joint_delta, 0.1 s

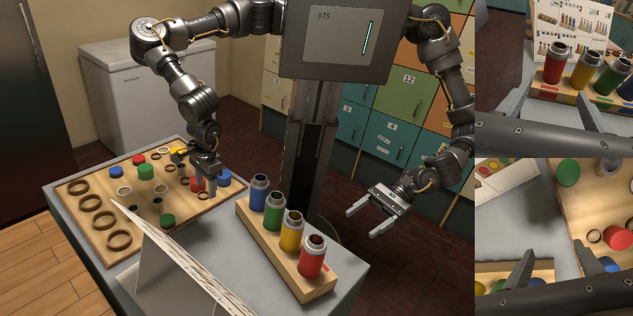R joints 85 52 -116 108 -62 -12 11, 439 -370 907, 0 0 -100, -73 -69 0, 62. L joints 26 34 -52 99 -21 -10 41, 544 71 931, 52 -77 -37, -83 -56 0, 74. Torso joints 855. Base. Camera 1185 -211 1550, -82 -7 -57, -11 99 3

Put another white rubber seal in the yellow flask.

R487579475509538484408500 L500500500501500499500500 B500500500
